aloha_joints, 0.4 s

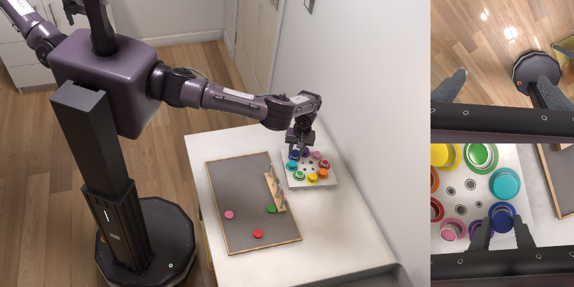R joints 57 84 -88 74 -60 5 68, 356 -594 63, 0 0 -100, -24 97 0, 33. L joints -20 124 16 103 -75 29 118, 437 421 342, 0 0 -100, 0 -100 0, 110. Torso joints 818. Base. Camera -688 -643 1302, 59 23 -77, 38 -92 2
[-0.352, 2.163, 0.282, 1.797, -1.304, 0.507, 2.056, 1.00, 0.995, 1.462, -1.530, 1.297, -1.040, 0.080, 1.181, 0.30, 0.818, 0.000, 0.000, 0.000]

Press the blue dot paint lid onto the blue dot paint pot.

[-0.352, 2.163, 0.282, 1.797, -1.304, 0.507, 2.056, 1.00, 0.982, 1.443, -1.535, 1.277, -1.022, 0.083, 1.182, 0.22, 0.818, 0.000, 0.000, 0.000]
